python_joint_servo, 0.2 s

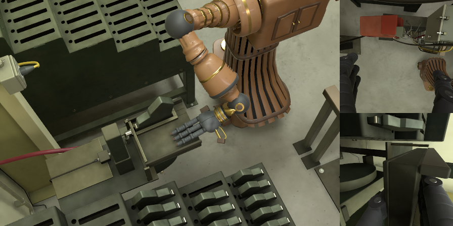R joints -19 130 119 63 -94 127, 450 -617 1121, 1 -90 -44, 10 -44 89, 35, tips 0 -2 152, 23 53 156, 0 51 156, -23 48 156. L joints 21 115 72 -70 108 -107, 363 686 1291, 17 0 -99, 0 -100 0, 126, tips 0 76 145, 23 -74 147, 0 -74 147, -23 -74 147. Torso joints 692. Camera 1061 -843 2698, -41 12 -90, 38 92 -5
right.servo_j([-0.333, 2.267, 2.071, 1.105, -1.638, 2.221])
right.gripper.move(0.035)
right.move_thumb(0.000, -0.002, 0.152)
right.move_index(0.023, 0.053, 0.156)
right.move_middle(0.000, 0.051, 0.156)
right.move_ring(-0.023, 0.048, 0.156)
left.servo_j([0.373, 2.000, 1.254, -1.221, 1.887, -1.874])
left.gripper.move(0.126)
left.move_thumb(0.000, 0.076, 0.145)
left.move_index(0.023, -0.074, 0.147)
left.move_middle(0.000, -0.074, 0.147)
left.move_ring(-0.023, -0.074, 0.147)
torso.move(0.692)

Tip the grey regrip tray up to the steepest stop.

right.servo_j([-0.231, 2.224, 2.055, 1.211, -1.602, 2.105])
right.gripper.move(0.000)
right.move_thumb(0.000, 0.060, 0.101)
right.move_index(0.023, -0.031, 0.135)
right.move_middle(0.000, -0.031, 0.136)
right.move_ring(-0.023, -0.031, 0.136)
left.servo_j([0.370, 2.002, 1.253, -1.219, 1.887, -1.875])
torso.move(0.693)
